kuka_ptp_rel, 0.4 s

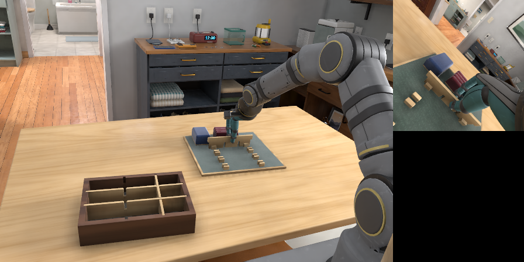R joints 14 45 13 82 -27 18 21, 643 -31 40, 0 0 -100, 100 -9 0, 2, tips 13 31 105, 18 45 106, 3 46 106. Torso joints 479. Base. Camera -178 414 503, 84 -33 -43, -34 -94 6

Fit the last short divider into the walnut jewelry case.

PTP_REL {A1 0.65, A2 -1.52, A3 0.91, A4 0.21, A5 0.49, A6 1.41, A7 -0.67}
GRIP(0.0)
SET_thumb({thumb_x 2.0, thumb_y 10.4, thumb_z -4.3})
SET_index({index_x -0.7, index_y -6.9, index_z -3.2})
SET_middle({middle_x -0.4, middle_y -4.2, middle_z -2.5})
